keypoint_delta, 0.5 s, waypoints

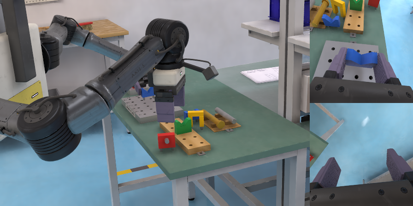R 12 394 1050, 0 100 0, -27 0 -96, 94. L -72 593 1825, 29 44 -85, -95 4 -30, 55. Base. Camera 699, -2 34 94, 100 7 0

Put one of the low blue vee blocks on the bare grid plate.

R500500500 L473530518518493501494499499 B500500500
